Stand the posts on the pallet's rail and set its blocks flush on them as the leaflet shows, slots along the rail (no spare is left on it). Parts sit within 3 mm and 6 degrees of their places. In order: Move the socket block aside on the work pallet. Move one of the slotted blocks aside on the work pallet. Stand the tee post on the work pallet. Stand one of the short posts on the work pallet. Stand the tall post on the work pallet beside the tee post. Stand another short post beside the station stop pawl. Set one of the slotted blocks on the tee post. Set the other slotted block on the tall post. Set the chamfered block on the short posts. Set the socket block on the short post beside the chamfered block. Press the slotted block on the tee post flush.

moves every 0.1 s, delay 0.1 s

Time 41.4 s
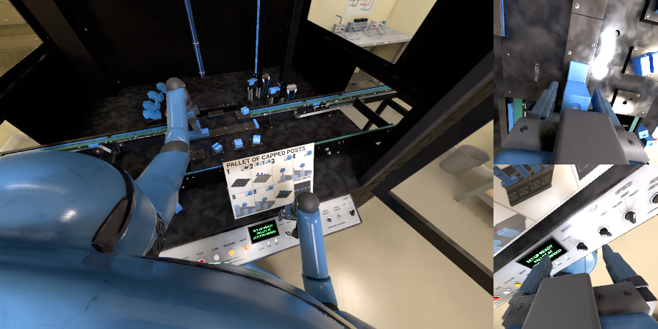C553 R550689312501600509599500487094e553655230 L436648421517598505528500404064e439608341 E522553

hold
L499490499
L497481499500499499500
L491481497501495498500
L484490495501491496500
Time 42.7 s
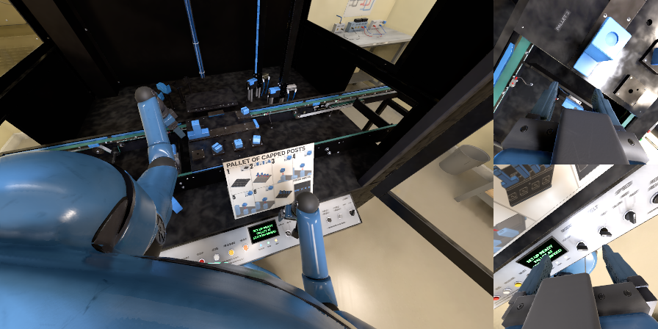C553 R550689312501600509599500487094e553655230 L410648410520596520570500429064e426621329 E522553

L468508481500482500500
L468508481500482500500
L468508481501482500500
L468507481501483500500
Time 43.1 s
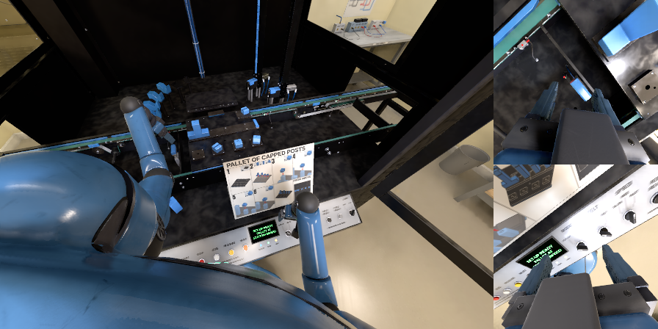C553 R550689312501600509599500487094e553655230 L397651403515596525586500448064e422625323 E522553

L469508481500483500500
L469509482500482500500
L469511484501482500500
L470512485501482500500
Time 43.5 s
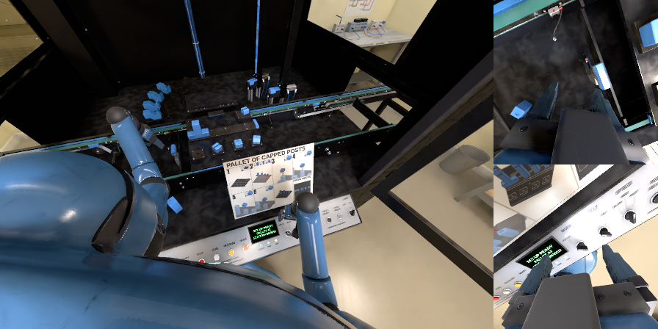C553 R550689312501600509599500487094e553655230 L381655394507595529597500476064e418630315 E522553

L471513486500482500500
L472514487500482500500
L472514488501482500500
L472515488501482500500
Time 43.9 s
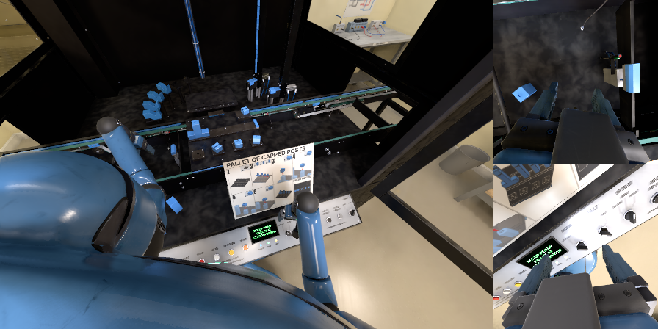C553 R550689312501600509599500487094e553655230 L370660389500595530600500501064e416631312 E522553

L472515488501482501500
L473515488501483501500
L473516488501482500500
L473516488501482500500
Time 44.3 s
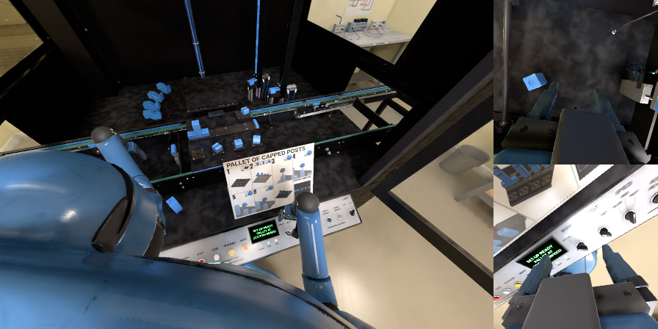C553 R550689312501600509599500487094e553655230 L358667384491595531596500527064e414632308 E522553

L473515488501482501500
L473515488500482501500
L473516488500482501500
L473516488501483501500
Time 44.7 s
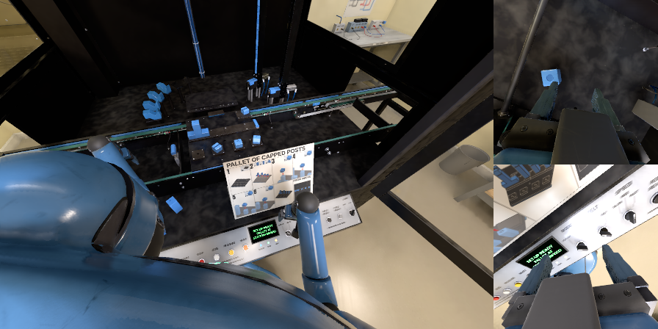C553 R550689312501600509599500487094e553655230 L346674379483595528585500553064e411632306 E522553

L476514489501485501500
L480511491501487501500
L490506495500492501500
L497502498
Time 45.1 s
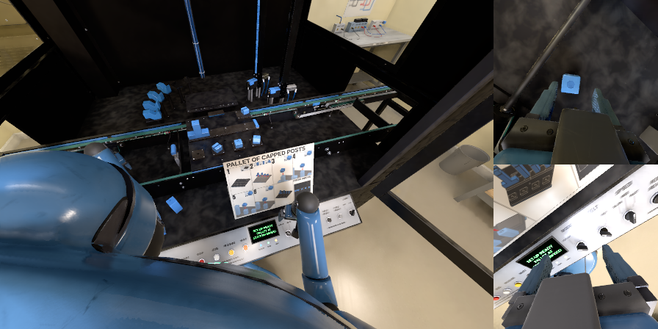C553 R550689312501600509599500487094e553655230 L335681374476594524569500572064e407630306 E522553

hold
hold
L498510501
L495521503
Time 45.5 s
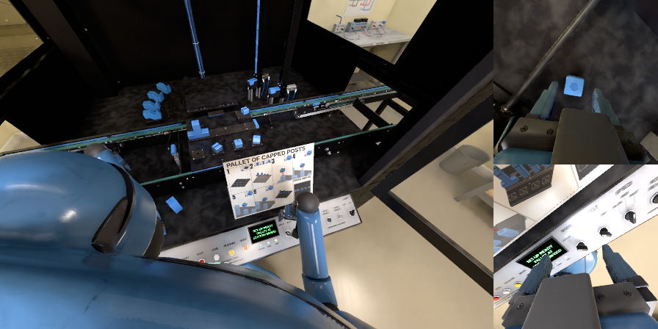C553 R550689312501600509599500487094e553655230 L334682374475594523569500573064e407629306 E522553

L493527505
L493528505501501500500
L496524503
L498516502
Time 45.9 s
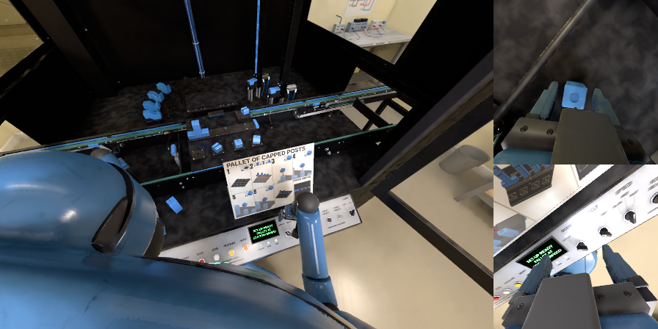C553 R550689312501600509599500487094e553655230 L332694376476594524569500572064e404625309 E522553

L499508501
hold
L500500500
L500499500500500500460
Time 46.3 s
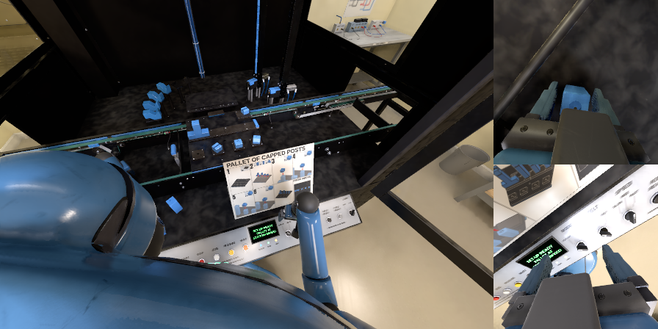C553 R550689312501600509599500487094e553655230 L331697377475594524569500572064e403624310 E522553

L500499500500500500460
L500500500500500500460
hold
hold
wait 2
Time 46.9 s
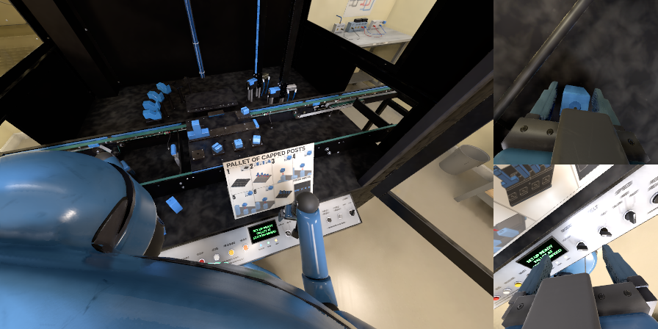C553 R550689312501600509599500487094e553655230 L331697377475594524569500572064e403623310 E522553

L500499500500500500460
L500499500500500500460
L500500500500500500490
L500499500500500500490
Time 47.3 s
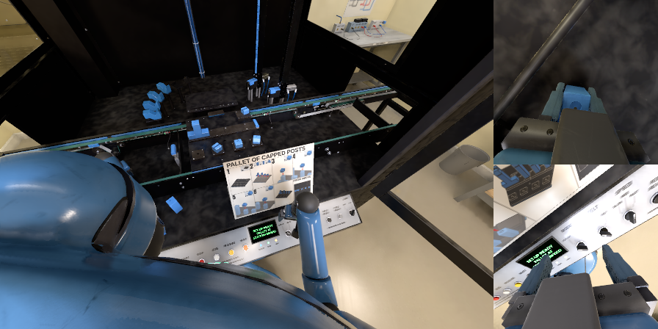C553 R550689312501600509599500487094e553655230 L331697377475594524569500572042e403623310 E522553

L500495499500500500490
L500491500
L500488500
L500486500
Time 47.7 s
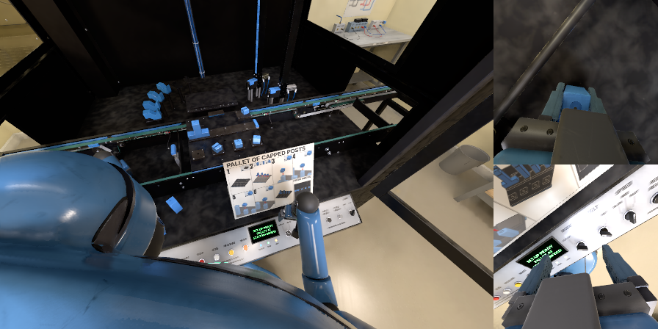C553 R550689312501600509599500487094e553655230 L331694377475594524569500572041e403624309 E522553

L500490499
hold
L500499500
hold
hold
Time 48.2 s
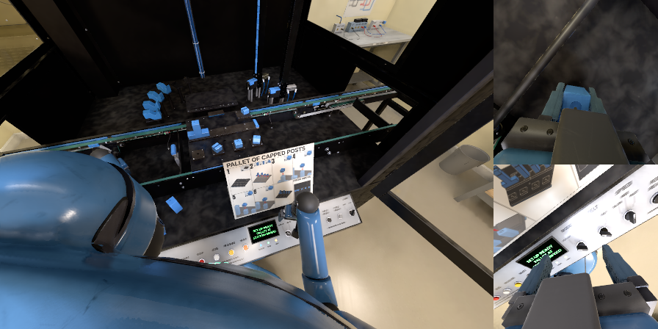C553 R550689312501600509599500487094e553655230 L331691376475594524569500572041e404625309 E522553

hold
L509492502
L518485505500502499500
L527478507499503499500
L534472509499503500500
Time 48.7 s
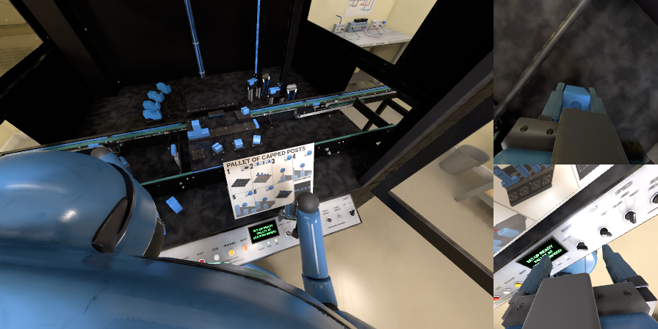C553 R550689312501600509599500487094e553655230 L335688377476594524570499571041e407628308 E522553

L539469510499504500500
L541467510500505499500
L541467510500505499500
L542468510499505500500
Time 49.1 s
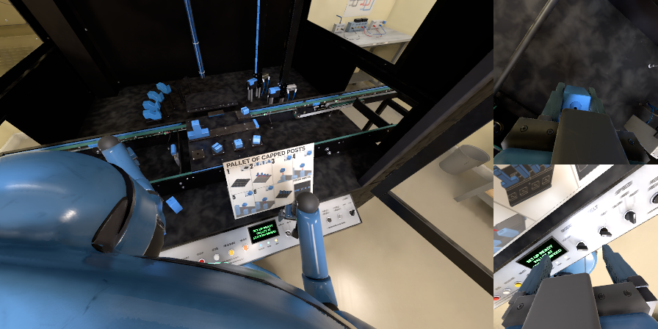C553 R550689312501600509599500487094e553655230 L351675381478594525574500567041e415634307 E522553

L542468510499505500500
L543469510500505499500
L545471510500505499500
L546474511500504500500
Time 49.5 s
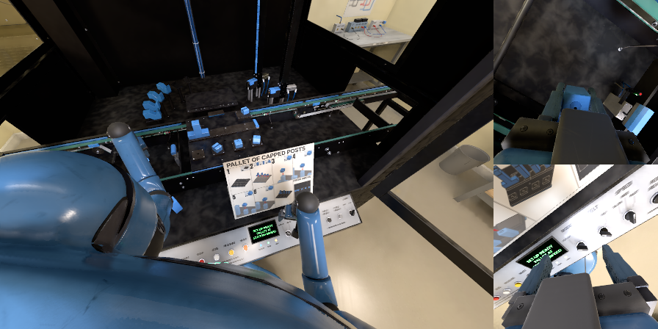C553 R550689312501600509599500487094e553655230 L369661386480594526579500561041e422636309 E522553

L548479513500504500500
L550484514500505500500
L551489515500505500500
L551493515500505499500
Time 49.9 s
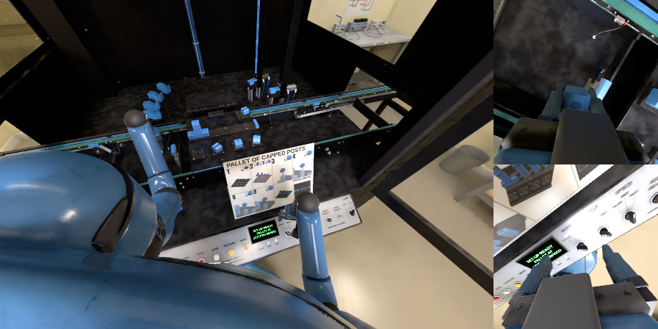C553 R550689312501600509599500487094e553655230 L393651392481594528584500555041e433637313 E522553

L552495515500505499500
L551496516501505500500
L551497516501504500500
L551497516500504500500
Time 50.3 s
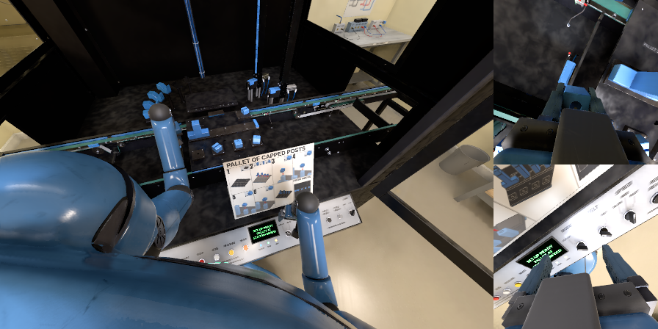C553 R550689312501600509599500487094e553655230 L416649398483594530587500549041e442637316 E522553

L551496517499505500500
L551495518499505499500
L550495520498504498500
L549496521498504498500
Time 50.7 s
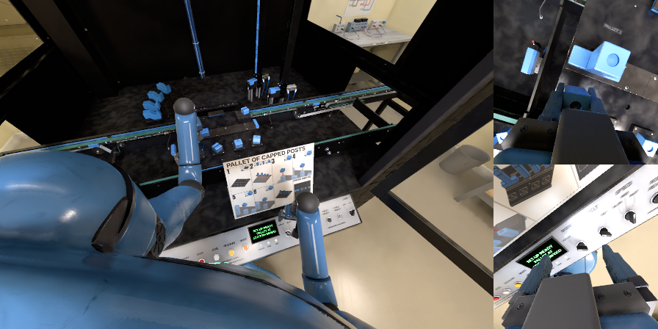C553 R550689312501600509599500487094e553655230 L438648406486594530590500543041e451633322 E522553

L547495524498505498500
L545496528498505499500
L542498532498504499500
L540502533500504499500
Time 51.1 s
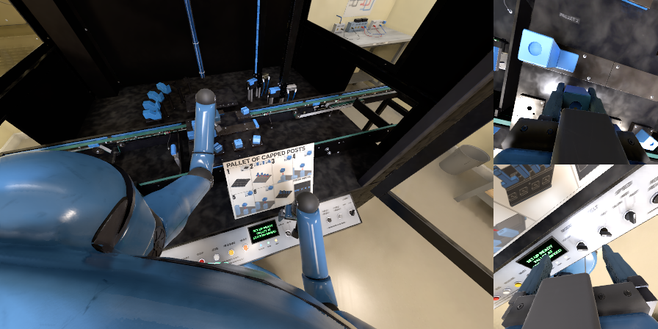C553 R550689312501600509599500487094e553655230 L456647416489596527593500538041e458627329 E522553

L539505534502505500500
L537507533503505501500
L532508529504504501500
L527508523504503501500
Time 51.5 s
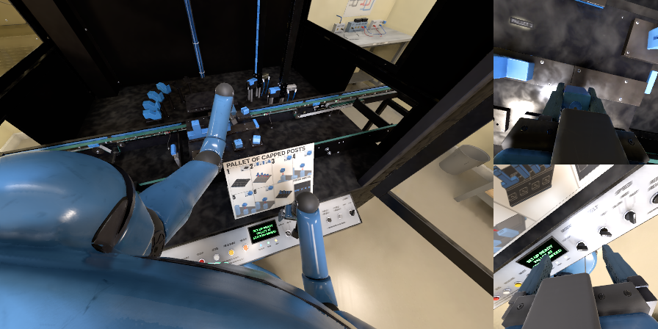C553 R550689312501600509599500487094e553655230 L475650432490595529595501531041e468612339 E522553

L520507517503502500500
L513504512502502500500
L506502506502501500500
hold
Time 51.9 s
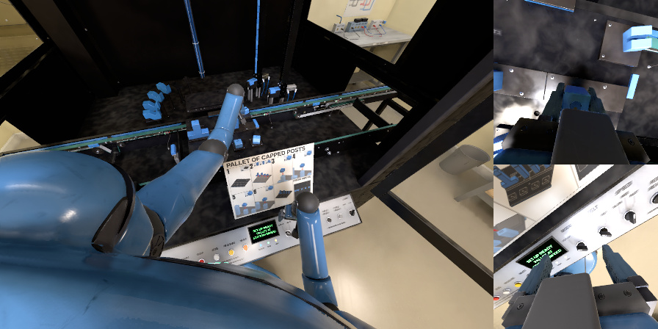C553 R550689312501600509599500487094e553655230 L483652438490594532596500528041e471606342 E522553

hold
L499499500
L499500500
L499503500
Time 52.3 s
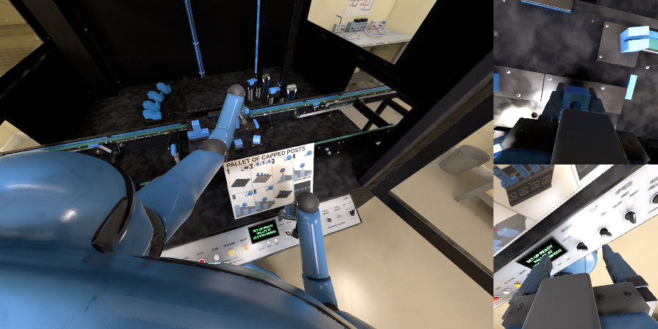C553 R550689312501600509599500487094e553655230 L484653438491594533596500528041e472606342 E522553

L500507501
L500507501
L500504500500500500522
L500502499
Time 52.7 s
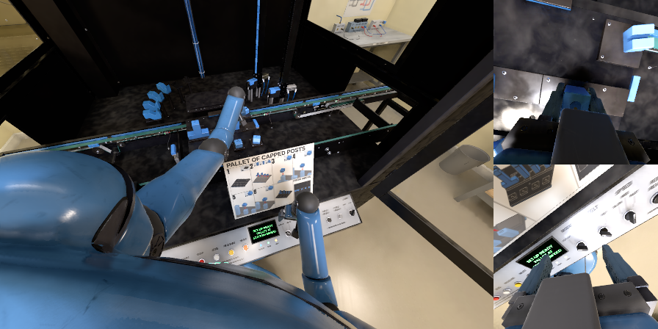C553 R550689312501600509599500487094e553655230 L484655439491594533596500528041e471606342 E522553

hold
hold
hold
hold
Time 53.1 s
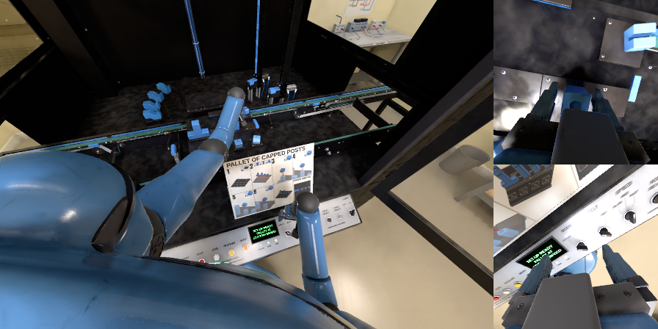C553 R550689312501600509599500487094e553655230 L484656439491594533596500528063e471606342 E522553

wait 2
L500489498
L500478496
L501468492500499500500
L499464487
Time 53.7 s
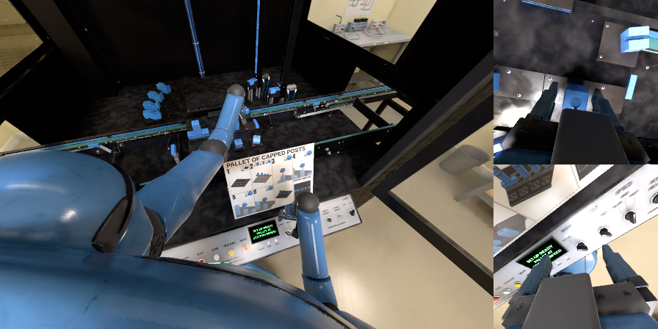C553 R550689312501600509599500487094e553655230 L484651438491594533596500528063e471607341 E522553

L488471480500498500500
L475482474500497500500
L464492471500497500500
L458498470500497501500
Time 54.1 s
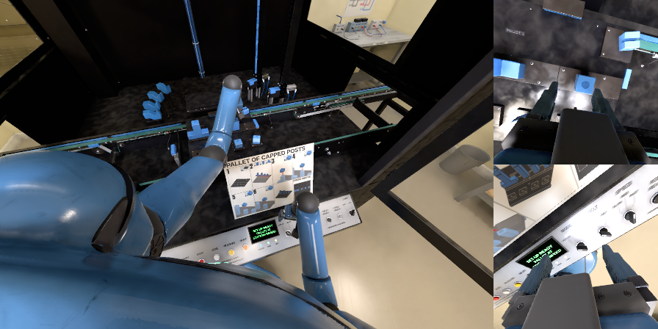C553 R550689312501600509599500487094e553655231 L477638428490594534595499531063e467617336 E522553

L456502470501497501500
L456505470502496501500
L456506470502496502500
L456507470502497502500
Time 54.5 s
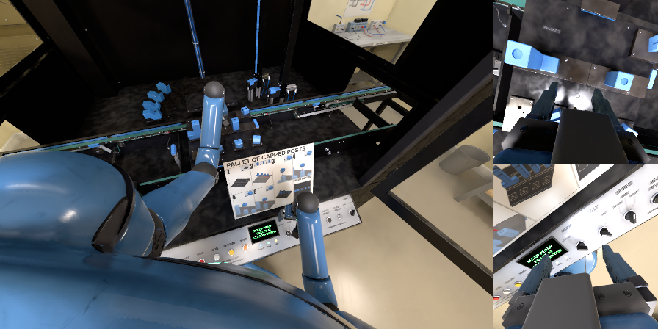C553 R550689312501600509599500487094e553655230 L460639417488593535594499535063e461626329 E522553

L455507471502497501500
L455507472503497501500
L455507472502497502500
L456507472502497502500
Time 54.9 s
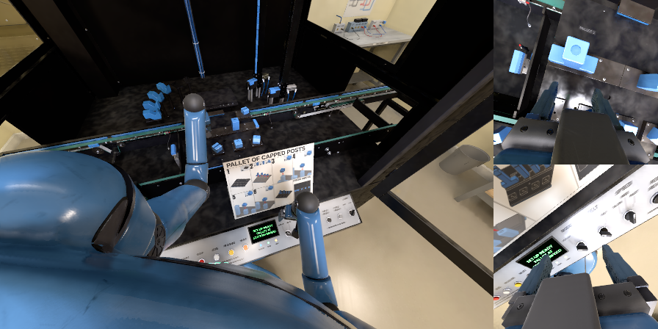C553 R550689312501600509599500487094e553655230 L439642403484591539592499539063e450638316 E522553

L457507472502497501500
L456507471501496501500
L456506471501496501500
L456506472501497501500
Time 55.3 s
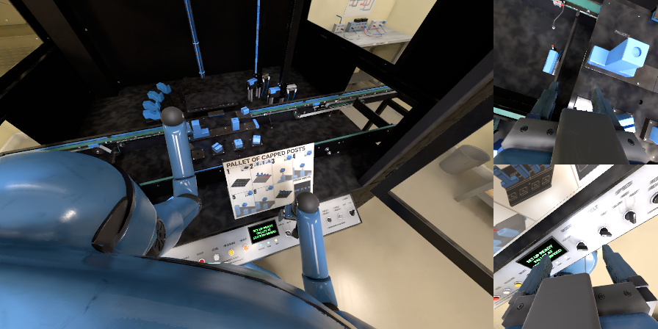C553 R550689312501600509599500487094e553655230 L421645392481589541590499543063e445643308 E522553

L456506472501497501500
L457506472501497501500
L459506472501497501500
L461505474501497501500
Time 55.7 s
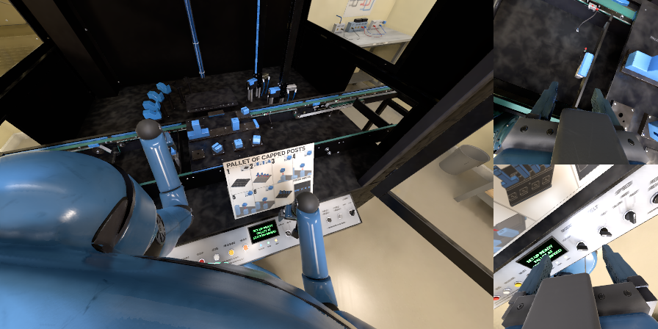C553 R550689312501600509599500487094e553655230 L400648379478588542588499548063e437647297 E522553

L469504480501497501500
L478503485
L489501492
L496500498
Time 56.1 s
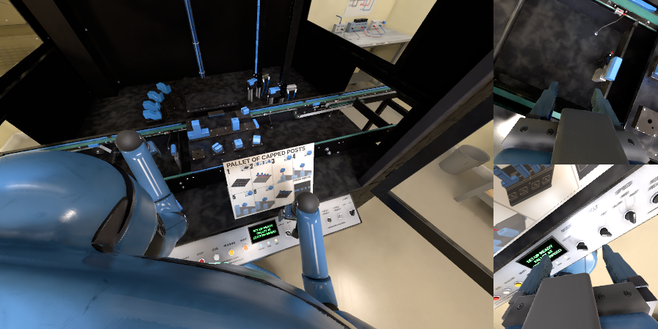C553 R550689312501600509599500487094e553655231 L388649371476588542587499550063e435648294 E522553

hold
hold
L500499500
R500495499e500495500 L500494499e500495500
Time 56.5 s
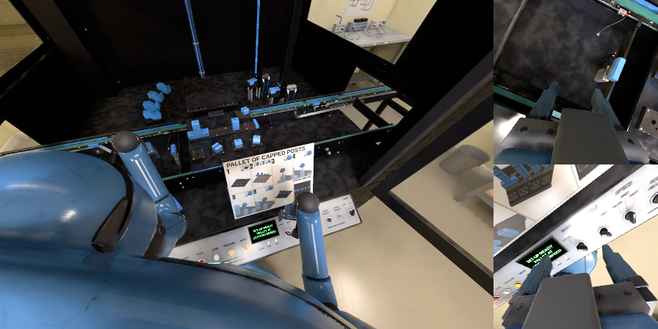C553 R550689312501600509599500487094e553655230 L387649371476588542586500550063e434648293 E522553

R500486500e500487500 L500486499e500487500
R500479500e500481500 L500479500e500481501
R500476500e500479501 L500477500e499479502
R500477500e500480501 L500477500e500479501
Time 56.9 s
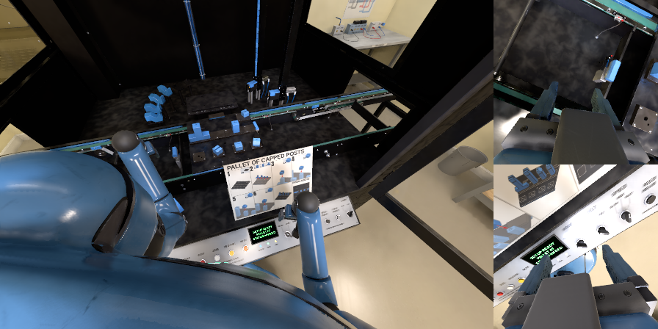C553 R550688312501600509599500487094e553656231 L387648371476588542586500550063e434649294 E522553

R500482500e500480499 L500482500e501480499
R500490500e500485498 L500490500e502486497
hold
hold
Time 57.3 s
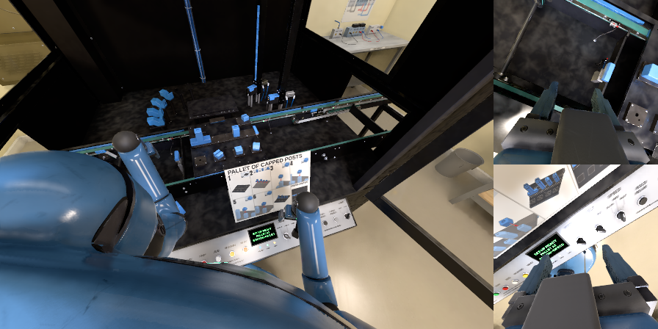C553 R550689312501600509599500487094e553655231 L387650371476588542586500550063e434648293 E522553

hold
hold
hold
B502498501
B506492502
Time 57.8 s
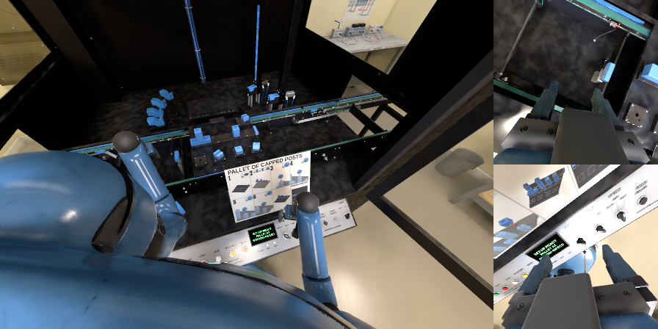C553 R550689312501600509599500487094e553655230 L387649371476588542586500550063e434648293 E522553

B511483504
B517474506
R504501500 B523467507
B527461509
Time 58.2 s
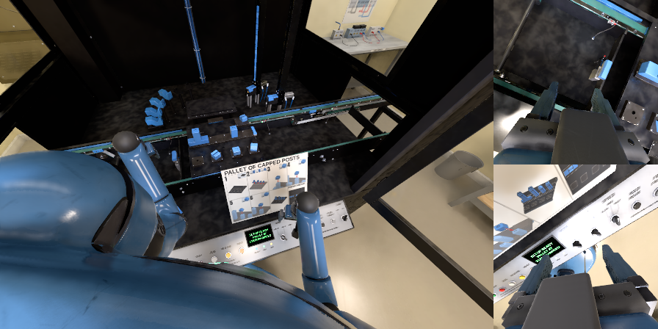C553 R551689312501600509599500487094e555655231 L388650371476588542586499550063e436648294 E522553

B531455511
B534451512
B536448512
B537446513
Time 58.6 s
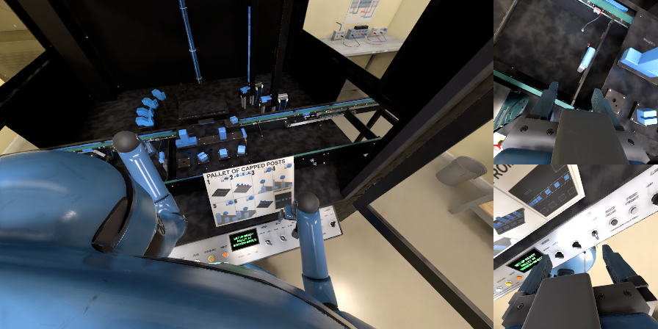C553 R550689312501600509599500487094e553655231 L387649371476588542586500550063e435648294 E522553

B539444513
B538445513
L501500500 B537447513
B534450512
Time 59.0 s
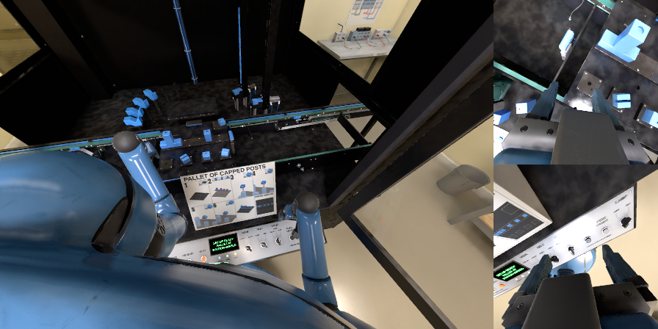C553 R550689312501600509599501487094e555655231 L387649371476588542586500550063e437648294 E522553

B532454511
B528460509
B523467508
B517474506
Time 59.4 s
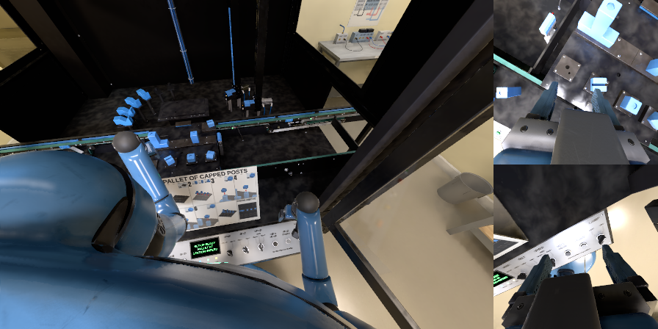C553 R550689312500600509599501487094e554655231 L387649371476588542586500550063e435648293 E522553

B513481504
B507489503
hold
hold
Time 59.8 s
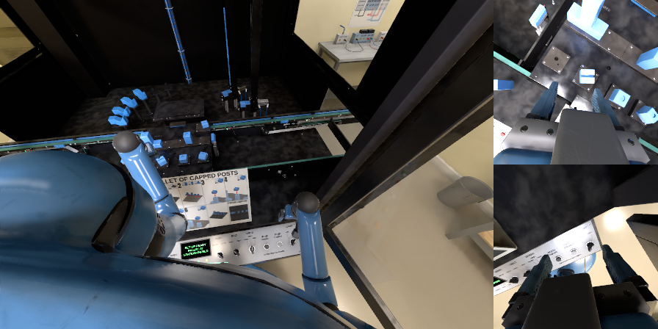C553 R549689311500600509599501487094e552655230 L387649370476588542586500550063e433648293 E522553

hold
hold
hold
hold
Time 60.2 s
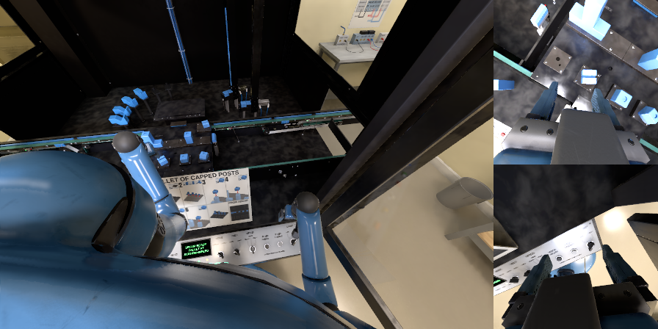C553 R550689312501600509599500487094e553655230 L388649371476588542586500550063e435648293 E522553

hold
hold
hold
E507500
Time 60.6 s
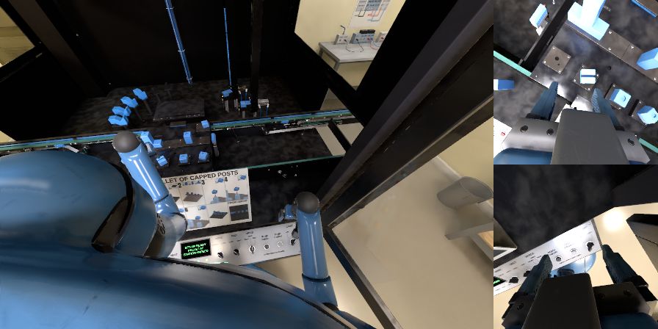C553 R550689312501600509599500487094e553655230 L387649371476588542586500550063e434648293 E522553

E529500
E560500
E586500
E596500
